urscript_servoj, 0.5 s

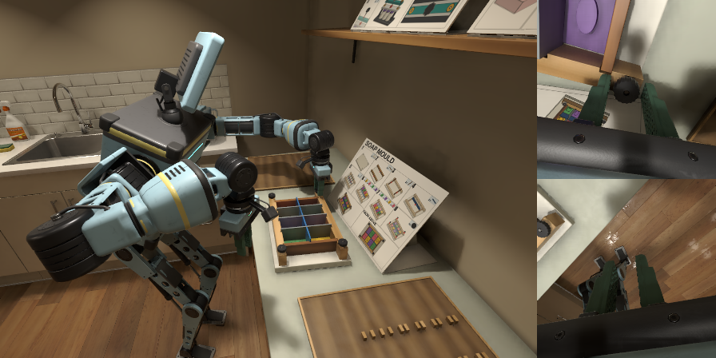R joints 152 69 -112 115 -73 96 59, 420 -360 201, 0 0 -100, -24 -97 0, 22. L joints 113 16 -84 66 86 -94 -112, 607 98 89, 0 0 -100, -30 95 0, 36. Torso joints 417. Base. Camera 575 -846 674, -15 86 -49, 99 15 -4
servoj([2.6524, 1.2065, -1.9483, 2.0098, -1.2770, 1.6806, 1.0213]) # right
rq_move(204) # right
servoj([1.9744, 0.2781, -1.4715, 1.1604, 1.4995, -1.6361, -1.9610]) # left
rq_move(173) # left
set_torso([0.417])
set_base([0.000, 0.000, 0.0000])

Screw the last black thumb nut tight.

servoj([2.6492, 1.2067, -1.9504, 2.0104, -1.2789, 1.6780, 1.0210]) # right
servoj([1.9604, 0.2751, -1.4510, 1.1579, 1.4802, -1.6450, -0.7851]) # left
set_torso([0.418])
set_base([0.000, 0.000, 0.0001])
